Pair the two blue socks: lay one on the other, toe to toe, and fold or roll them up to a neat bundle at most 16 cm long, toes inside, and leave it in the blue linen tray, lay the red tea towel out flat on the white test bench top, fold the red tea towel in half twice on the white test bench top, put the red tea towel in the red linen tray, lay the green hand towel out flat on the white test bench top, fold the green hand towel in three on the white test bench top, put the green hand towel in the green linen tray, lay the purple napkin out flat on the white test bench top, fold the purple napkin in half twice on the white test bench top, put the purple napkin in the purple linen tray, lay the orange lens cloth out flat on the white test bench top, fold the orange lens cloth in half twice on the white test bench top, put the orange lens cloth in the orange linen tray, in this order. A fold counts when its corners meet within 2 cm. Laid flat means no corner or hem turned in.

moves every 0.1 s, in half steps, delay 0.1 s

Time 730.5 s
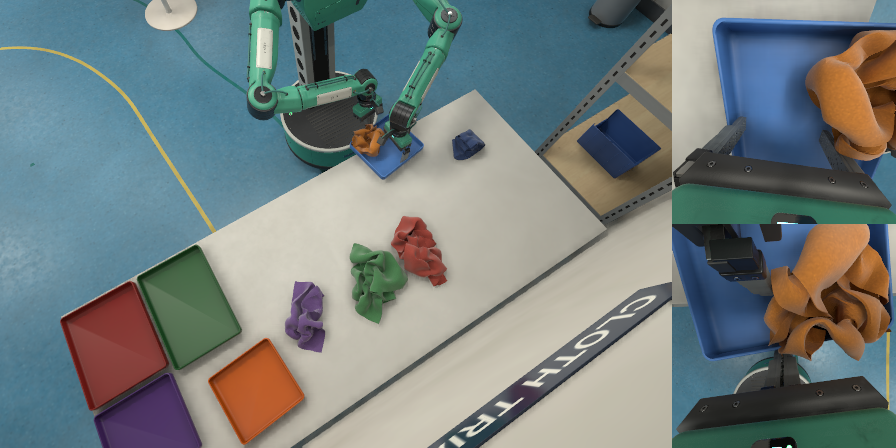C569 R527804472514597482423500436002e433736452 L550802444500600498447501585108e589732528

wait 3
R502480504
R502478504
R500476504
R500474504
hold
R502476506
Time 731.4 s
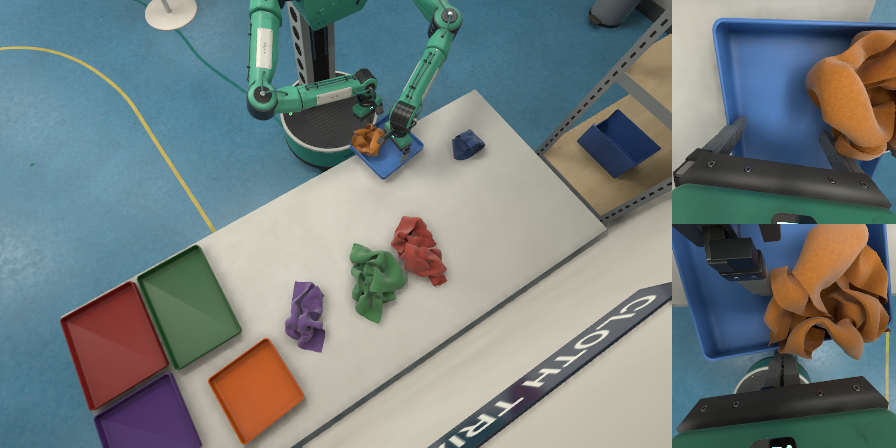C569 R527803472514597482423499436002e433736451 L550802444500600499447500585108e589732528

hold
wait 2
R502476506e498484496
R502474504
R502472504
R502470504
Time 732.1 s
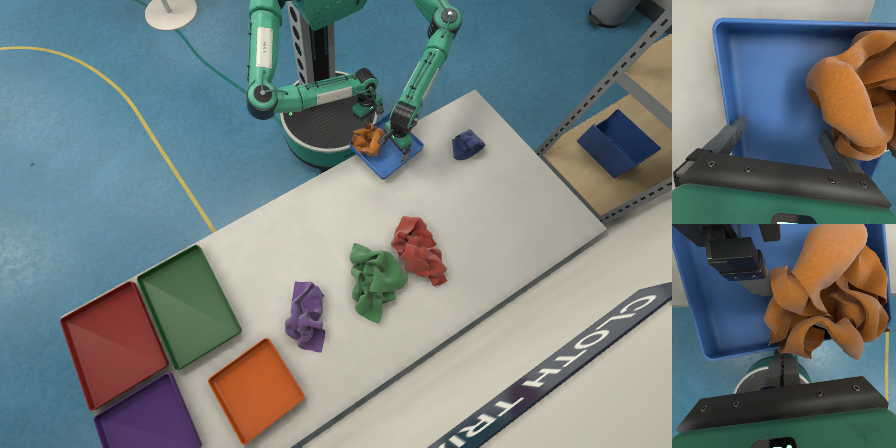C569 R527803472514598483423499436002e434735451 L550802444499600500447500585108e589731528

hold
hold
hold
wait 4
R502478506
R502476506
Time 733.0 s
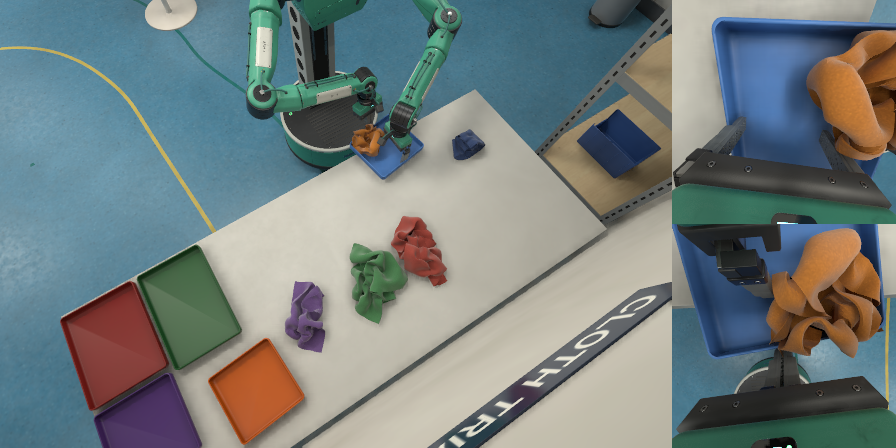C569 R527802472514597482423499436002e433734451 L550802444500600499447500585108e589732528

R502474506
R502474506
hold
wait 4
R502474506
R502472506
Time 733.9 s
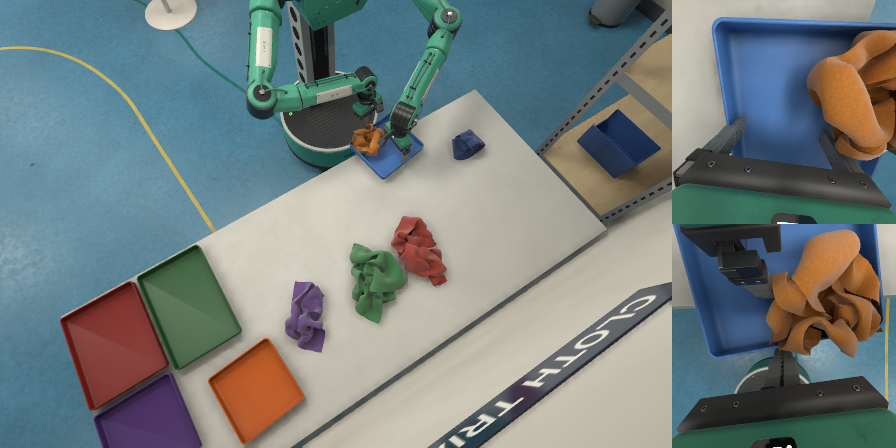C569 R527801472514597482423499436002e433734451 L550802444499600500447500585108e589732528

R502470506
hold
R500474508
hold
hold
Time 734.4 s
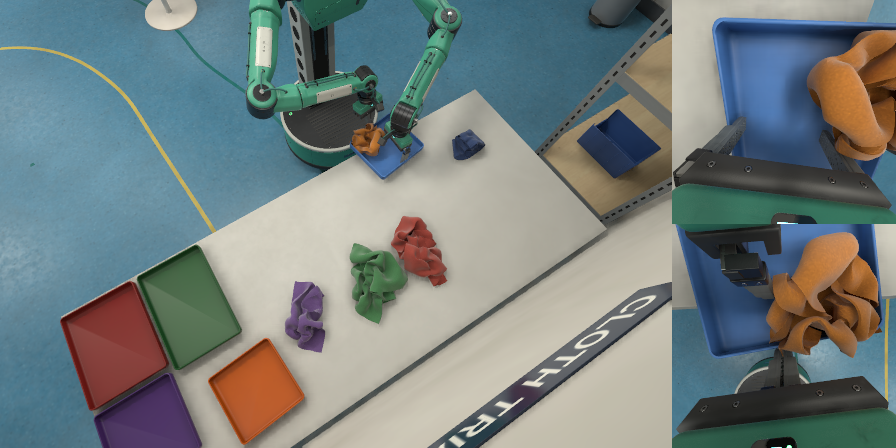C569 R527800472514597482423499436002e433734451 L550802444499600500447499585108e589731528

R502476506
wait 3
R502474506
R502470506
R502470504
R502470504
R502470506
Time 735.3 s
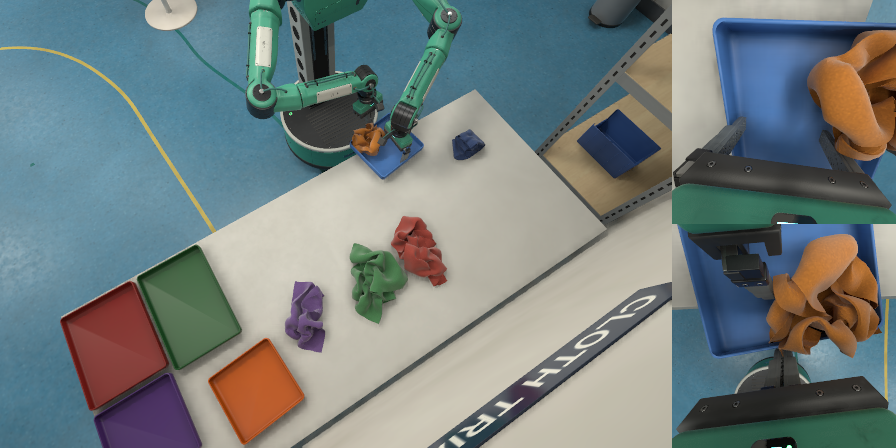C569 R528799472514597482423499436002e433733451 L550801444498600501447498585108e589731528

hold
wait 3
R502472506
R502470506
R502468506
R502466506
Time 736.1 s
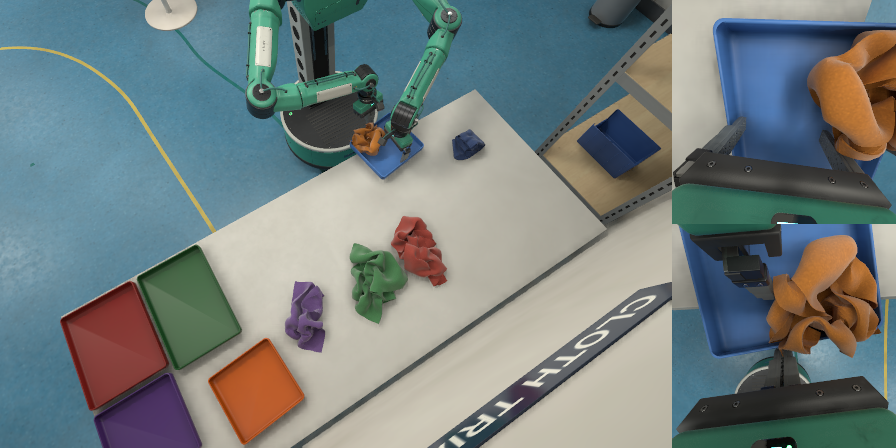C569 R528798472514597482423499436002e434733451 L550801444498600501447498585108e589731528

hold
R500454506
R500454506
hold
hold
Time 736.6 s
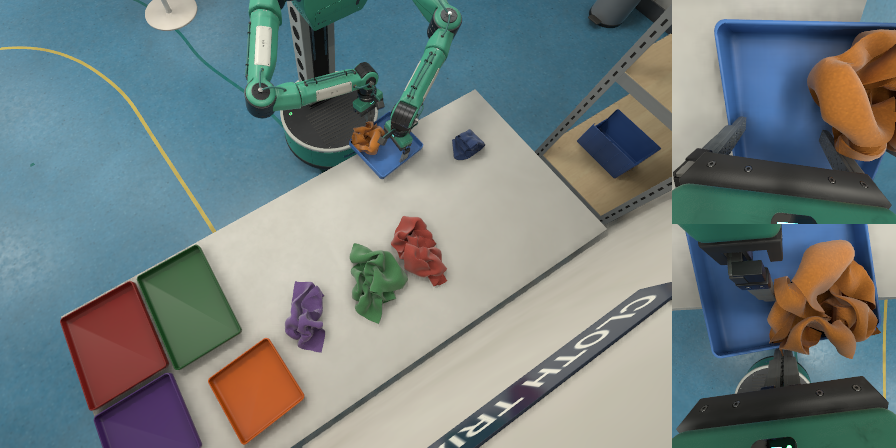C569 R527796472514597482423499436002e433732451 L549800444497600502447496585108e588731528

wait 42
R502472506
R500478504
R498484502
R496488500
R496492498
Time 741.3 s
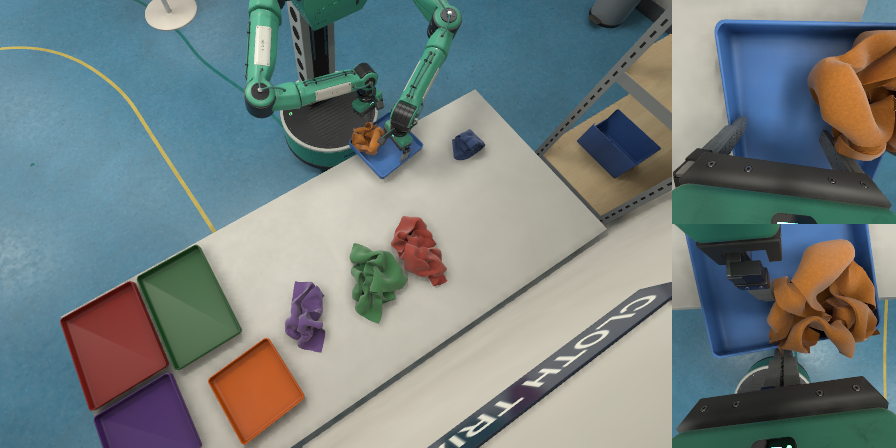C569 R527797472515597482423500436002e433733451 L549801444498600501447498585108e588731528

R496496498
R496494498
R496492500
hold
hold
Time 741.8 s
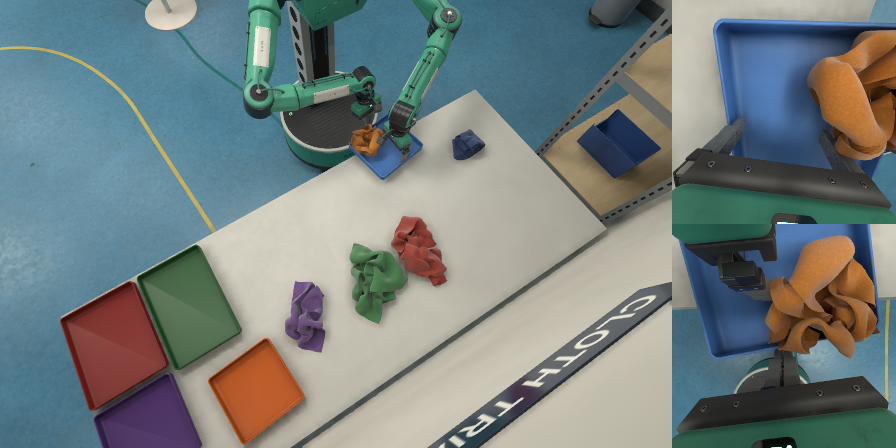C569 R526800471515597481423500436002e431734451 L549802444500600498446501584108e589731528

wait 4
R498486500
R496490498
R492494496e494500502
R490498494e492500502
R490502494e494500500
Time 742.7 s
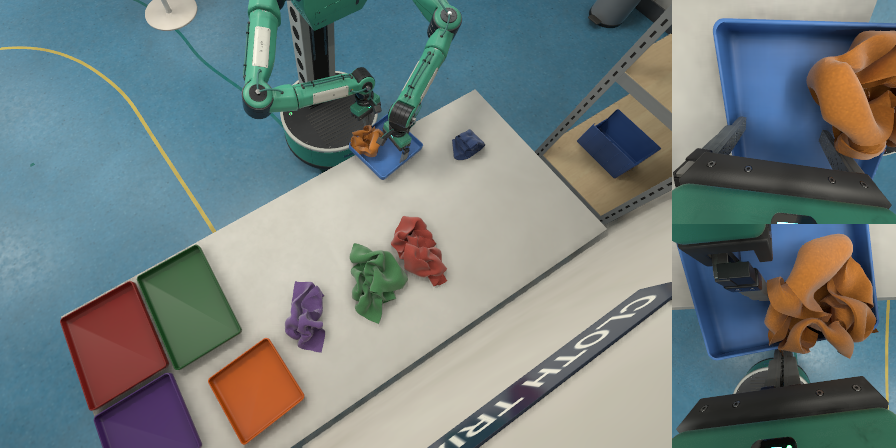C569 R526801470516597482423500436002e430735451 L549802444500600498446502584108e589731528

R492504496e498500500
R494502498e500502502
Re502502500
Re502500500
Re504500500
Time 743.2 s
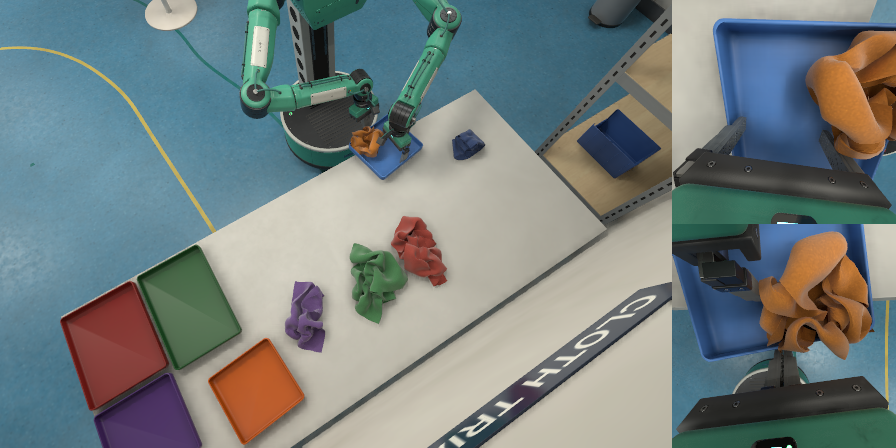C569 R524801469516597481423500436002e429735452 L549802444500600498446502584108e589732528

Re504500500
Re502500500
Re502500500
Re502500500
R496502500e500502502
R494504498e498502502
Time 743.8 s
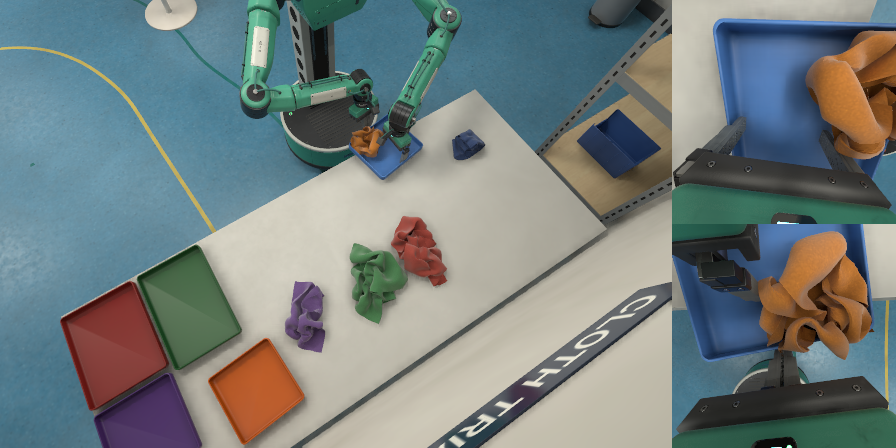C569 R524801469516597481423500436002e428735452 L549802444500600498446502584108e589732528

R492508496e496502502
R490510496e494504502
R490510496e494504502
R492508498e496502502
Re500502500
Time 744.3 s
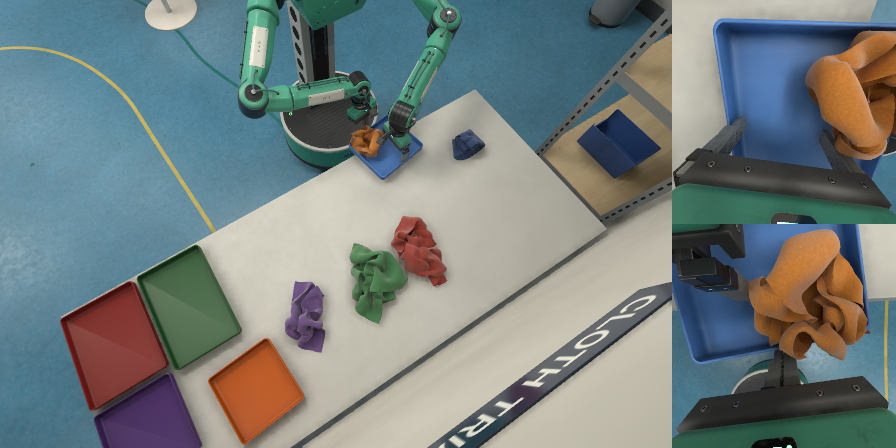C569 R522803468516597481423500436002e426735452 L549802444500600498446502584108e589732528

Re502502500
Re502502500
Re502502502
R498504502e502502500
Re502502500
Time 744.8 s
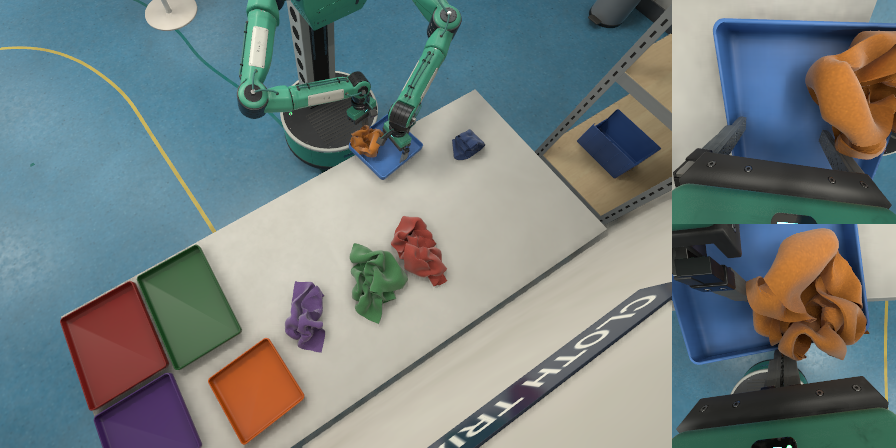C569 R522803468516597481423500436002e426735452 L549802444500600498446502584108e589732528

Re502502500
Re504500502
Re502500500
R496504502e500502500
R492502500e496502502
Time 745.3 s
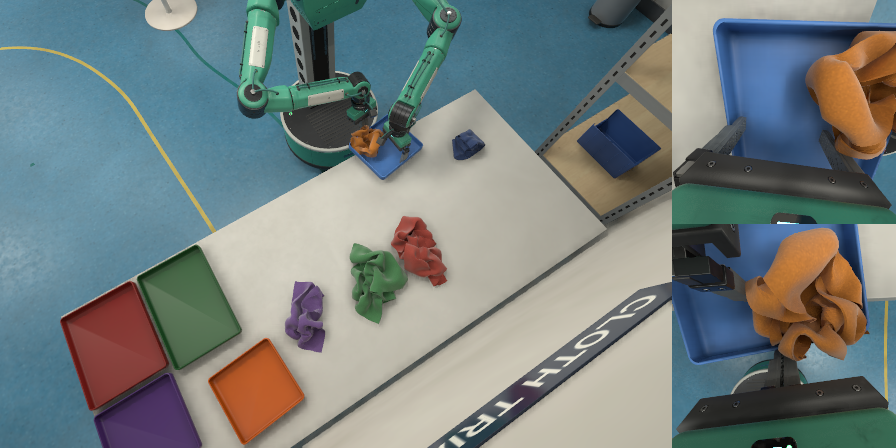C569 R522803468516597481423500436002e426735452 L549802444500600498446502584108e589732528

R490504496e494500502
R488504494e492498502
R488502496e492498500
R490502496e494500502
Re498502502
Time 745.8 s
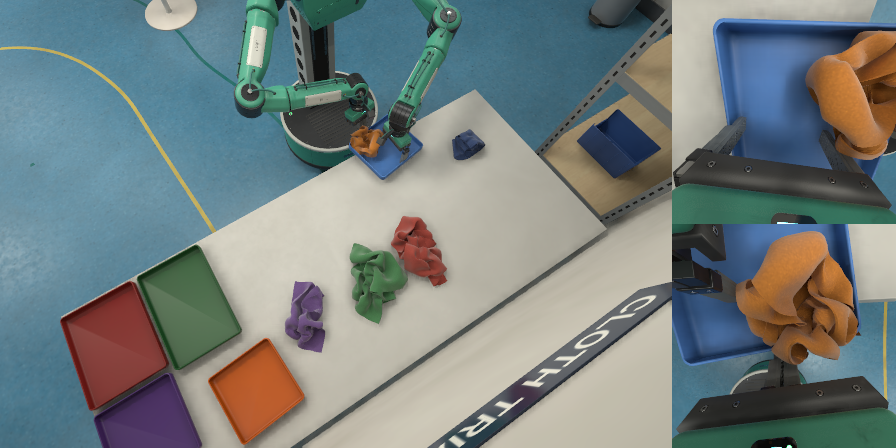C569 R520803466516597481423500436002e424735452 L549802444500600498446502584108e589732528

Re502500500
Re504502500
Re502502500
Re502502502
Re502502502
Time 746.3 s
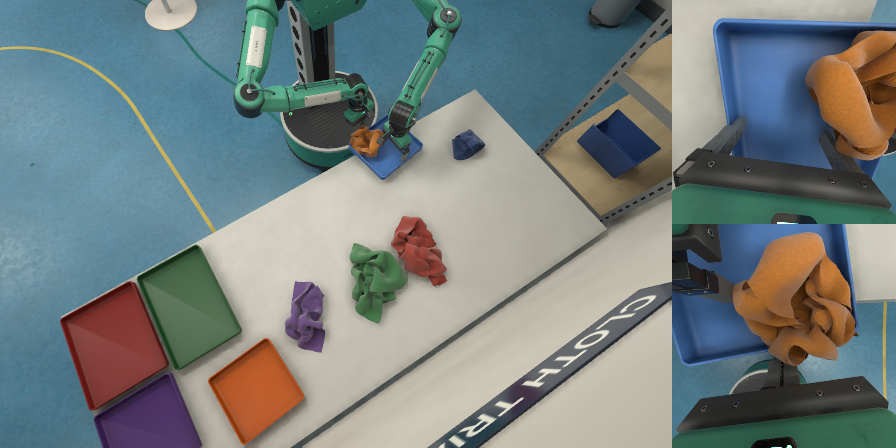C569 R520803466516597481423500436002e423735452 L549802444500600498446502584108e589732528

Re502500500
R494504502e500500500
R492502500e496500500
R488502496e494500502
R488502496e492498502
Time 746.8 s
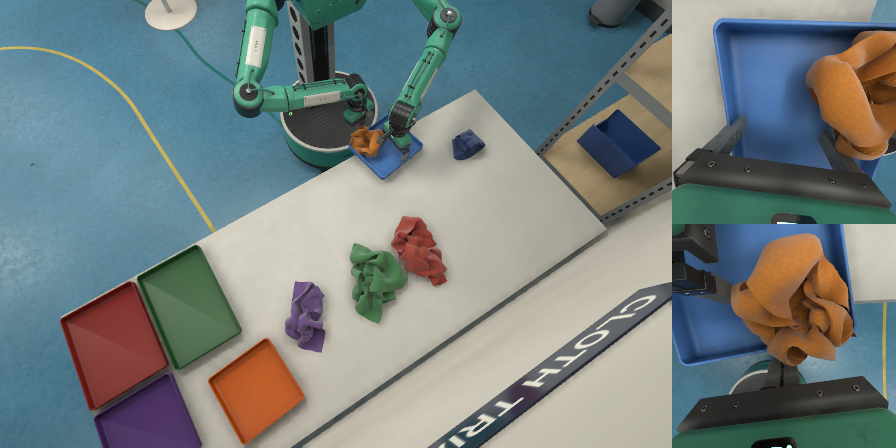C569 R519803465516597481423500436002e422734452 L549802444500600498446502584108e589732528

R488500496e494498502
R490502498e496500502
Re498500500
Re502500500
Re502502500
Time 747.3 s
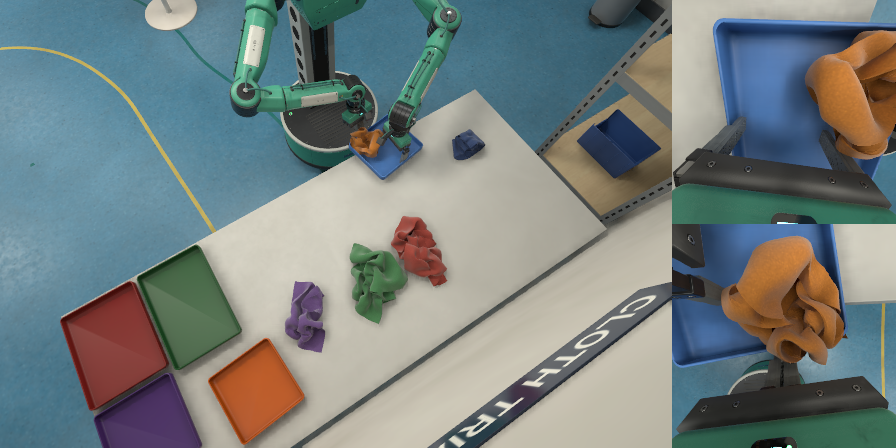C569 R518803464516597481423500436002e421734452 L549802444500600498446502584108e589732528

Re502502500
Re502502500
Re502500500
hold
hold
R494500502
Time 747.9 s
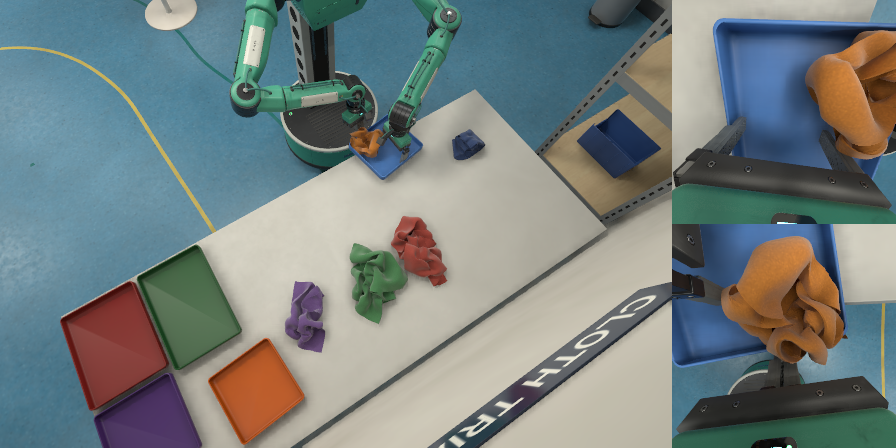C569 R518803464516597481423500436002e421734452 L549802444500600498446502584108e589732528

R492498500e498500502
R492496500e496498502
R492494500e496496500
R492494500e496496500
R492492500e496496500
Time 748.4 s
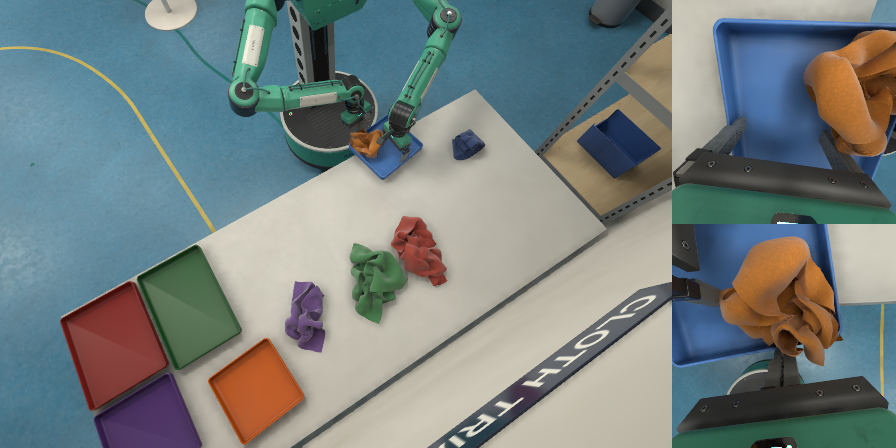C569 R517802463516597481423500436002e419733452 L549802444500600498446502584108e589732528

Re498496500
Re500498500
Re502498500
Re502498500
Re502498500
Re502498500
Re502500502
Re504500500
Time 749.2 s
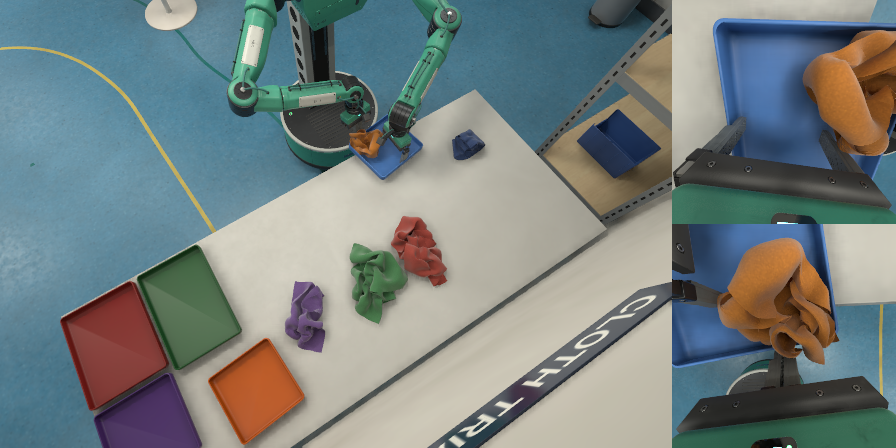C569 R516802463515597481423500436002e419733452 L549802444500600498446502584108e589732528

Re502498500
R498494504e502498500
R496492504e500498500
R496488502e498496500
R494484500e496494500
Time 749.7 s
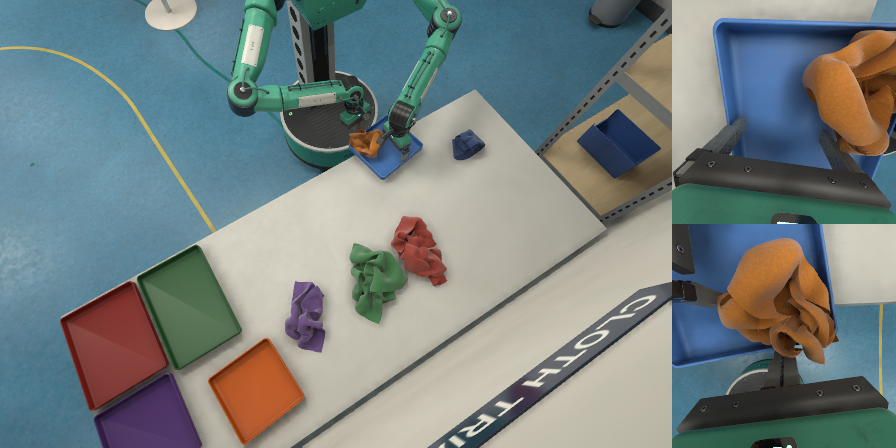C569 R516802462515597481423500436002e419733452 L549802444500600498446502584108e589732528

R494482498e494490500
R494484498e496492500
R494484500e498492500
Re498494500
Re502494498
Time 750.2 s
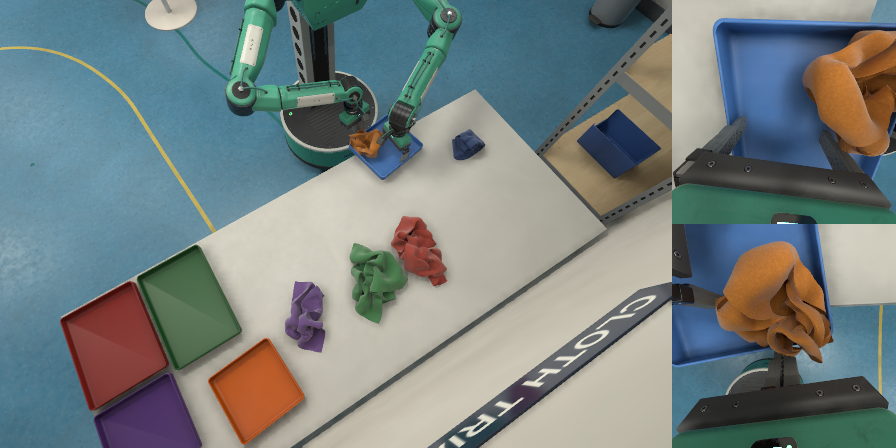C569 R515801462515597482423500436002e418732452 L549802444500600498446502584108e589731528

R498484502e500494498
Re502494498
Re500496500
Re500494500
Re502494500
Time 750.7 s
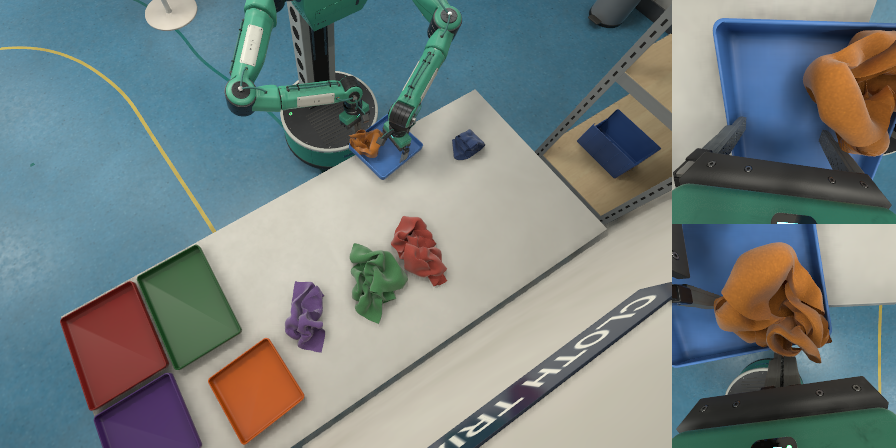C569 R515801462515597482423500436002e417732452 L549802444500600498446502584108e589731528

Re500496500
Re500496500
Re500494498
Re502494498
Re500496500
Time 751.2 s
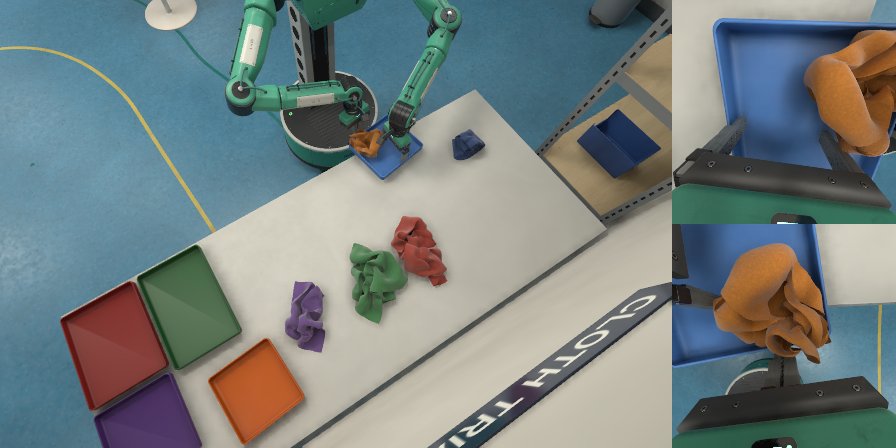C569 R515801461515597482423500436002e417732452 L549802444500600498446502584108e589732528

Re500494500
Re502494500
Re500496500
Re500496500
Re500494498
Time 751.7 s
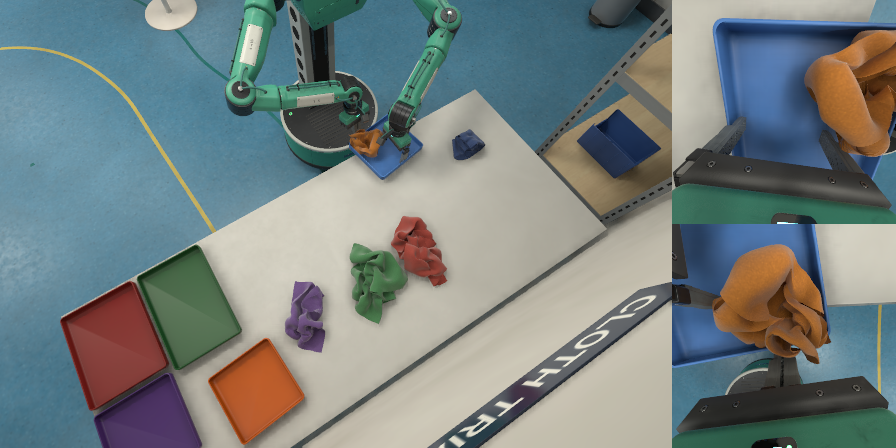C569 R515801461515597482423500436002e417732453 L549802444500600498446502584108e589731528

Re502494498
Re500496500
Re500496500
Re500494500
Re500494498
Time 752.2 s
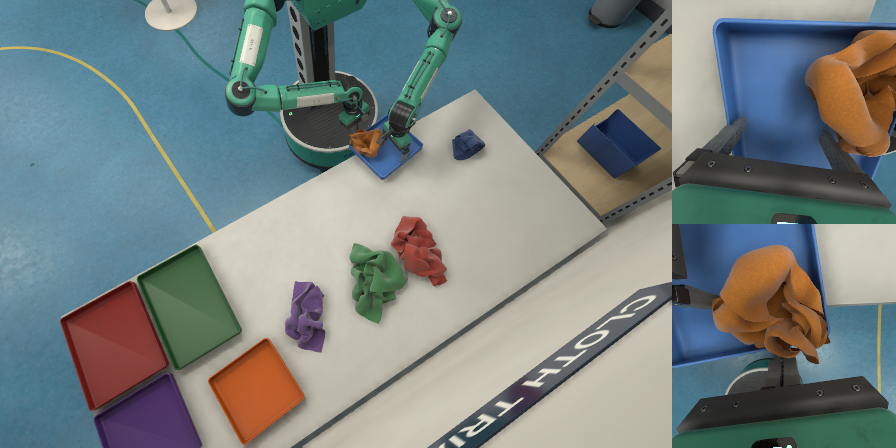C569 R515801461515597482423500436002e417732452 L549802444500600498446502584108e589731528

Re502494500
Re500496500
Re500496500
Re500496498
Re500494498
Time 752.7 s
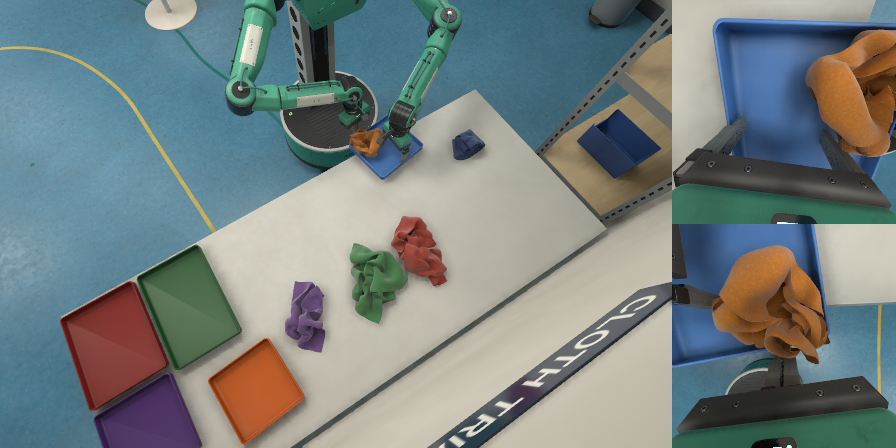C569 R515801461515597482423500436002e417732452 L550802444500600498447502585108e589732528

Re500494500
Re500496500
Re502496500
Re500496500
Re500494500
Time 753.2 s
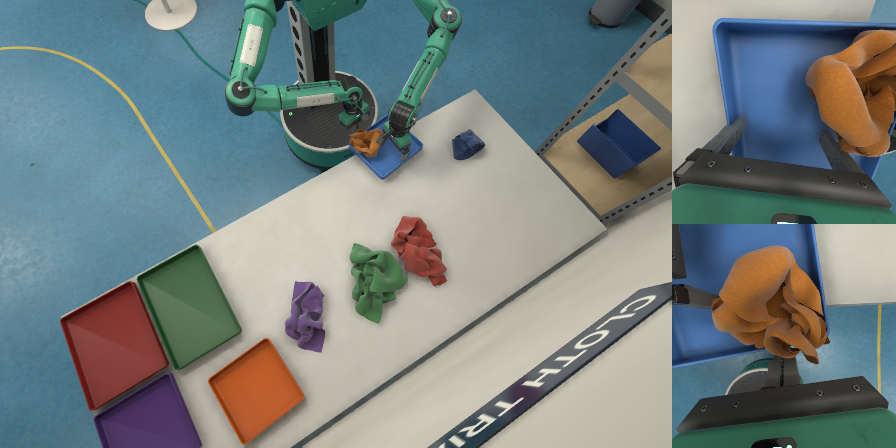C569 R515801461515597482423500436002e417732452 L550802444500600498447502585108e589731528

Re502494498
hold
hold
hold
hold
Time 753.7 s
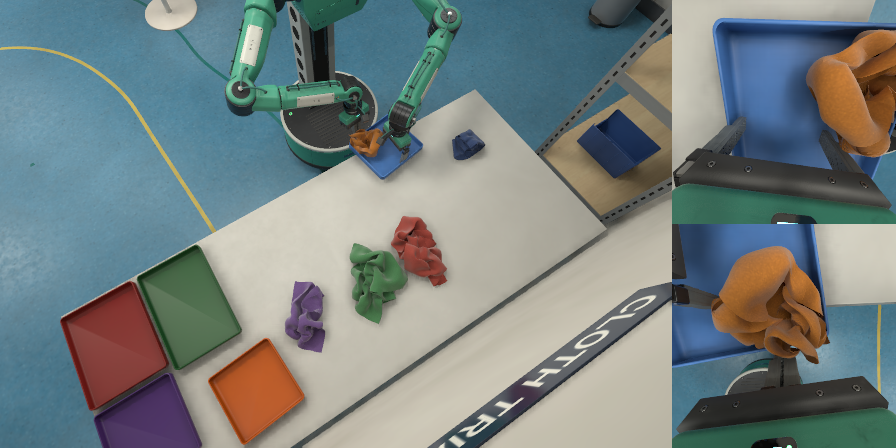C569 R515801461514597482423499436002e418732452 L550802444500600498447502585108e589732528

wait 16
R504484506
R506484508e506498500
R508484510e508498500
R510484512e510498500
Re506496498
Re502496498
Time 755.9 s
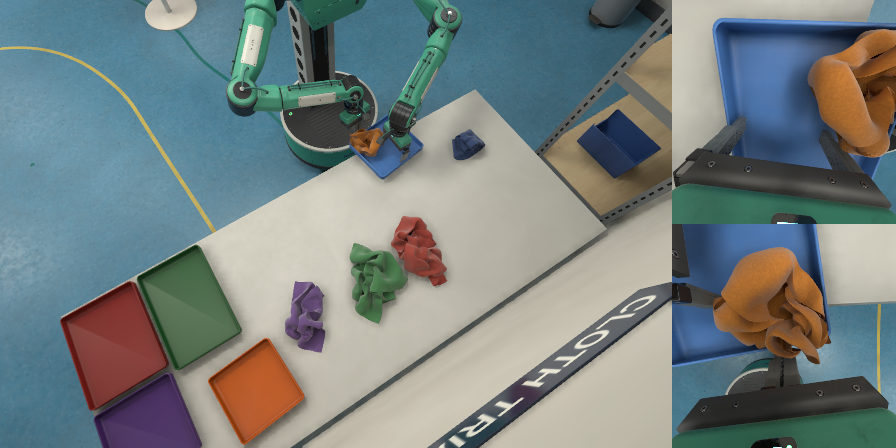C569 R516801462514597481423499437002e419732452 L550802444500600498448502585108e589731528

Re500496500
Re500494500
Re502494500
Re500496500
Re500496500
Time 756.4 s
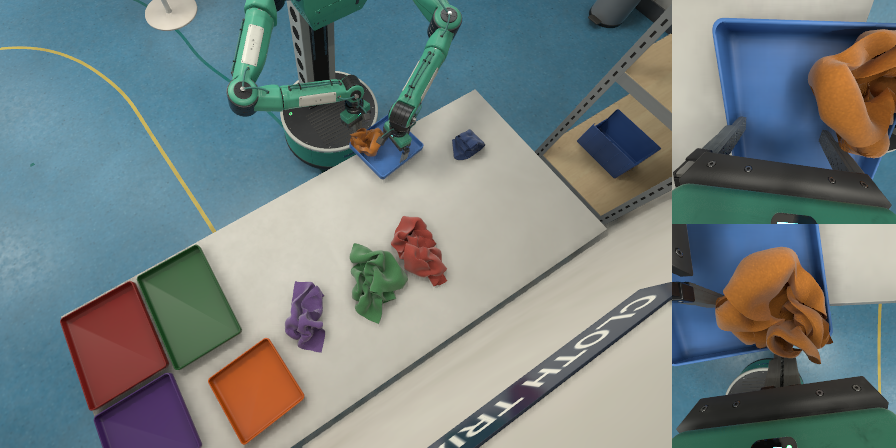C569 R516801463514597481423499436002e419732452 L550802444500600498448501585108e589731528

Re500496500
Re502498498
Re502498498
R506484506e506496498
R508484510e508496498
R510482510e510496498
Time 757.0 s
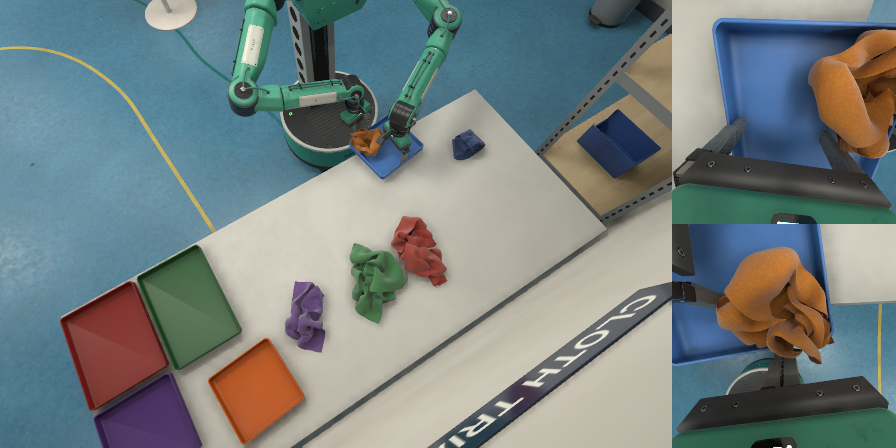C569 R516801463514597481423499437002e419732452 L550802444500600498448501585108e589731528

R510482510e508496498
Re504496498
Re502494498
Re502494500
Re502496500
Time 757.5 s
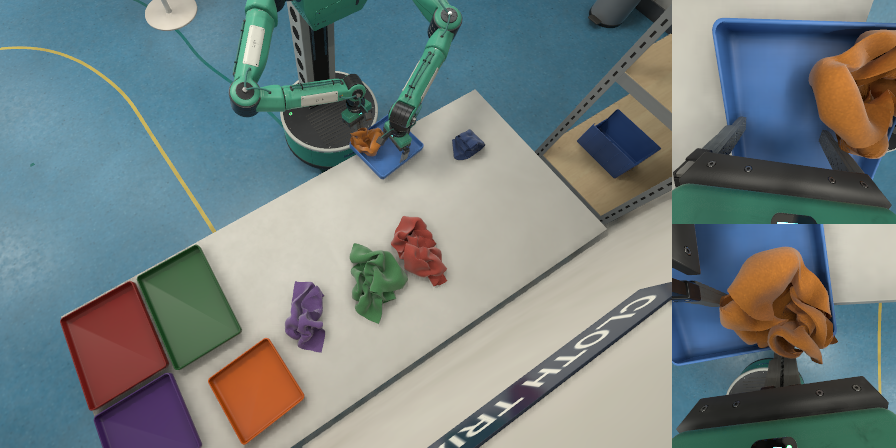C569 R517801464514597481423499437002e421733452 L550802444500600499448501585108e589731528

Re502496500
Re502494500
Re502494500
Re504496498
Re502498498
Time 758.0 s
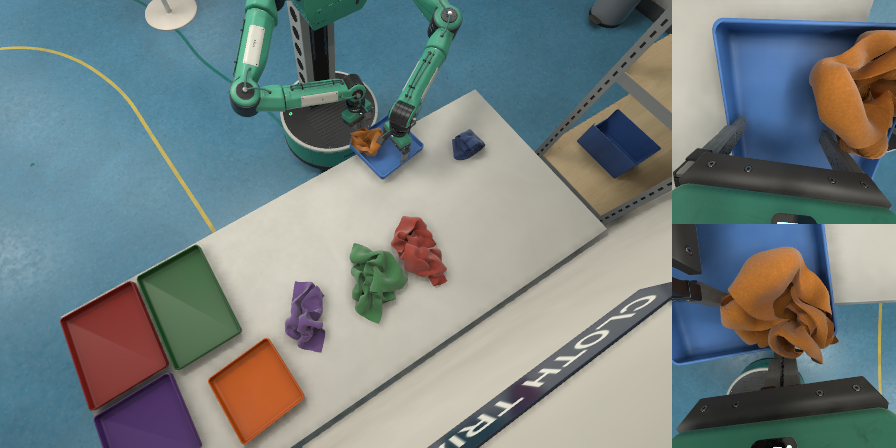C569 R517801464514597482423499437002e421733452 L550802444500600498448501585108e589731528

R504482508e502494498
R506482510e506496498
R508482512e508496498
R508482514e508496500
R508482512e506496500
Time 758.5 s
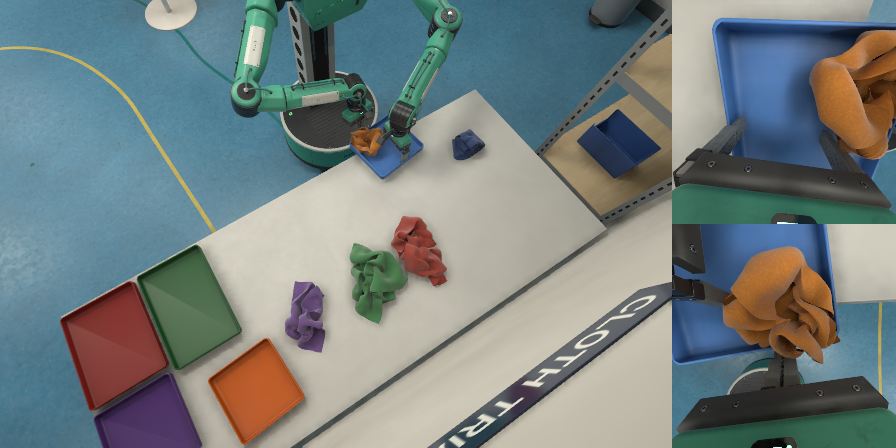C569 R518801464514597481423499437002e422733452 L550802444500600499448501586108e589731528

Re504496500
Re504496498
Re500494498
Re500494498
Re500494500
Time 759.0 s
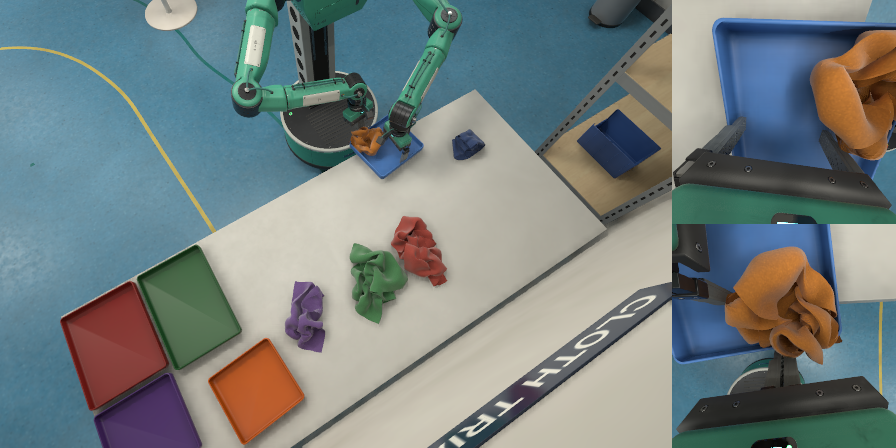C569 R518801465514597481423499437002e422733452 L550802444500600499449501586108e589732528

Re500494500
Re500494500
Re500496500
Re500496500
Re502494498
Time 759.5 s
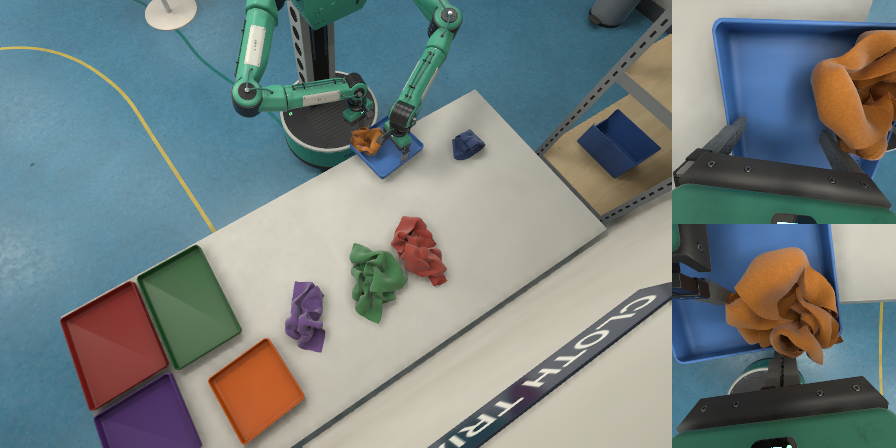C569 R518801465514597481423499436002e422733452 L550802444500600499448501586108e589731528

R504482508e504494498
R506482510e506496498
R508482512e508496498
R508482512e508498500
R508484512e506496500
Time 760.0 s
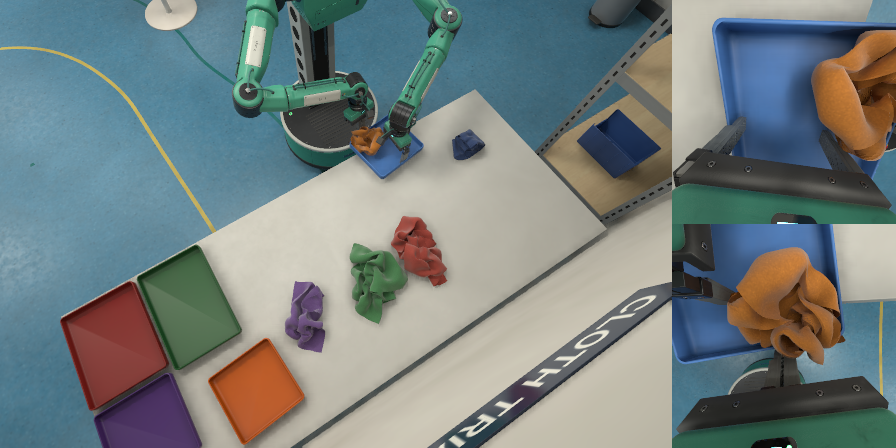C569 R519801465514597481422499437002e423733452 L550802444500600499449501586108e589731528

Re504496500
Re502496498
Re502496500
Re500496500
Re502494500
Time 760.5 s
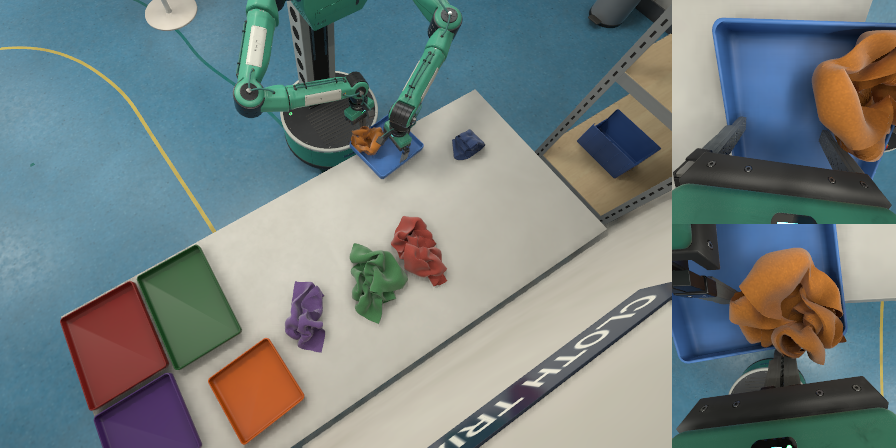C569 R520801466514597481423499437002e424733452 L550802444500600499449501586108e589731528

Re502496498
Re502496500
Re500496500
Re502494500
Re502494498
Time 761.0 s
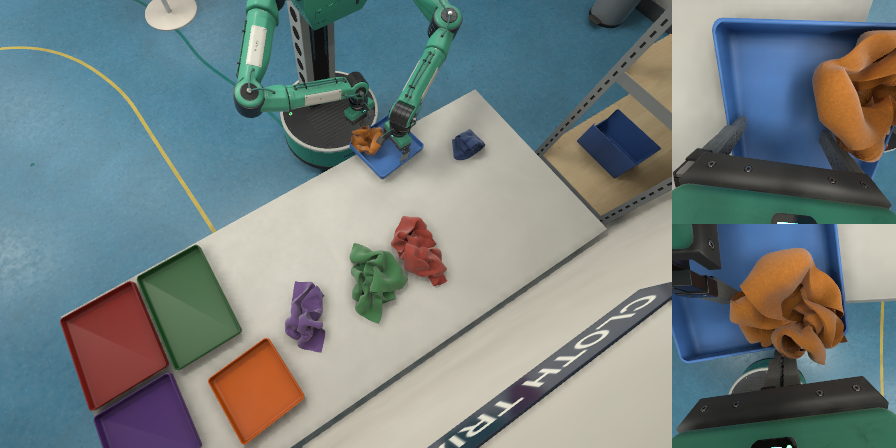C569 R520801466514597481423499437002e424733452 L550802444500600499448501586108e589731528

Re502494498
R504482508e504496500
R506482510e508496500
R508484512e510496498
R508482512e510496498
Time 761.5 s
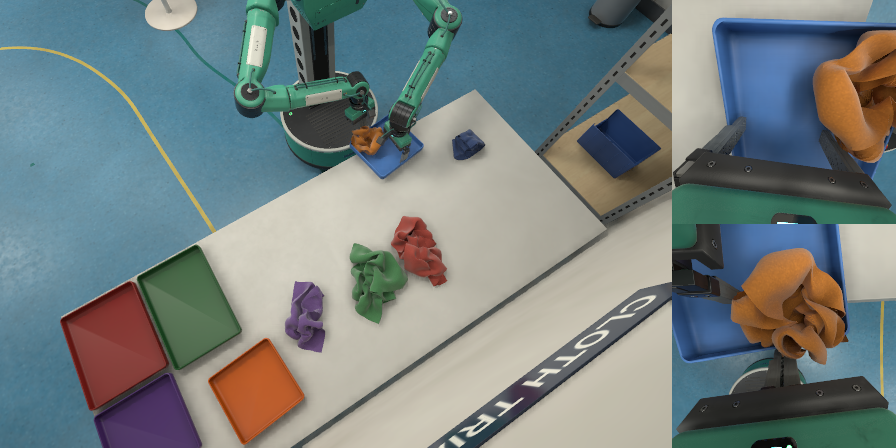C569 R520801466514597481423499437002e425733452 L550802444500600499448501586108e589731528

R508482512e506496498
Re504496500
R504482508e500496500
Re500494500
Re500494500
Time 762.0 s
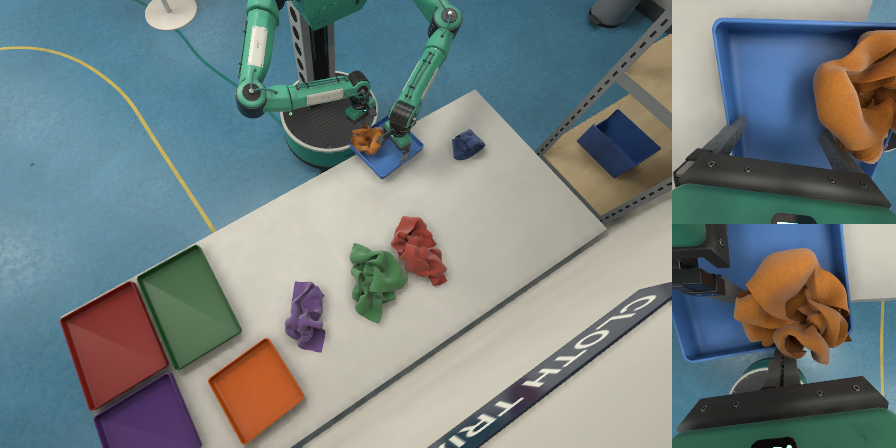C569 R521801467514597481423499437002e425734452 L550802444500600499449501586108e589731528

Re502494500
Re504496498
Re500496498
Re500496498
Re504496498
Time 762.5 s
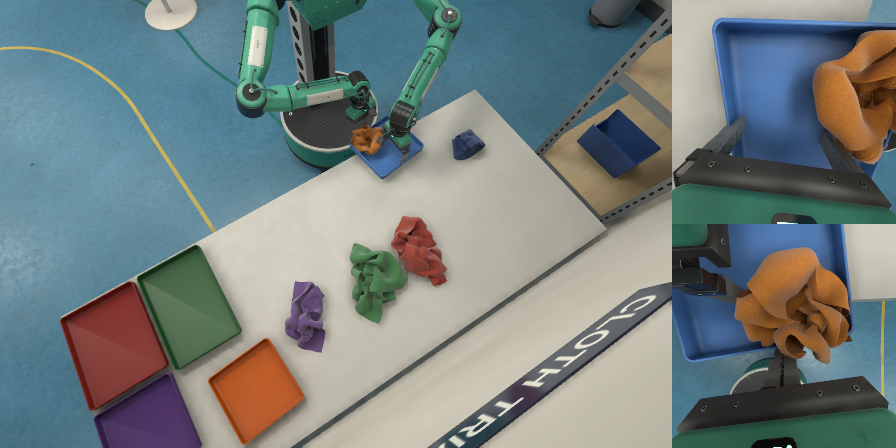C569 R521801467514597481423499437002e425734452 L550802444500600499448501586108e589731528

R504484510e506494500
R508484512e508496500
R508484512e510498500
R508484514e508498498
Re506496498
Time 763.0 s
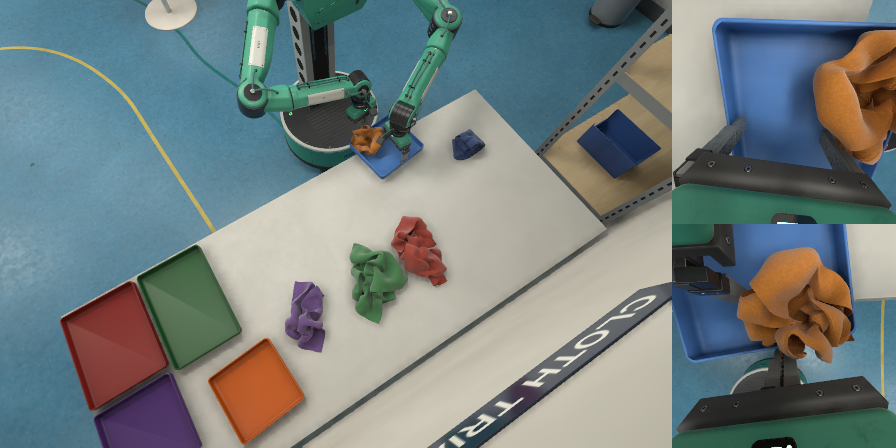C569 R522801468514597481422499437002e427734451 L550802444500600499448501586108e589731528

Re504496500
Re502496500
Re502496500
Re502496500
Re502496500
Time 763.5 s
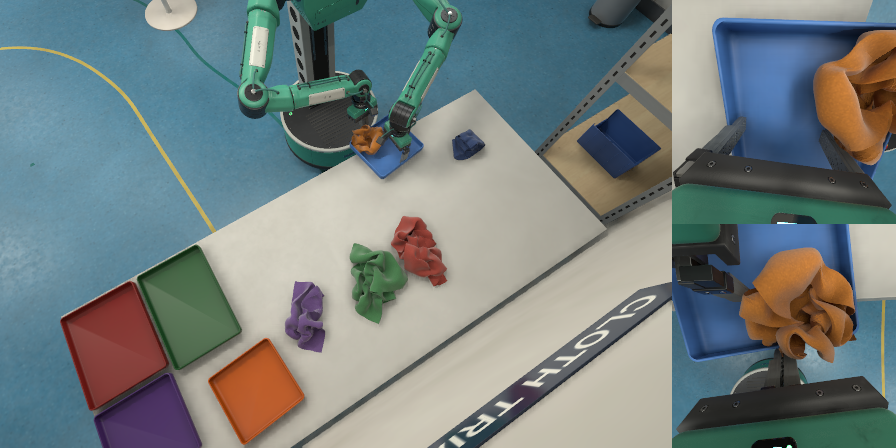C569 R522801468514597481423499437002e427734451 L550802444500600499448501586108e589731528

Re502496500
Re504496498
Re502494498
Re502496500
R504484508e504496500
R508486510e510496498
R510486512e512498498
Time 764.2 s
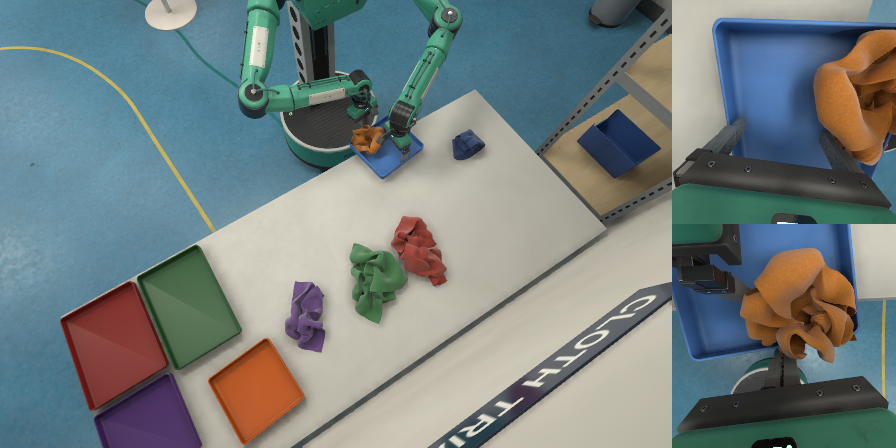C569 R522801468514597481423499437002e427734452 L550802444500600499448501586108e589731528

R510484512e510498500
Re506496500
R506486510e504496500
Re502496498
Re502496500
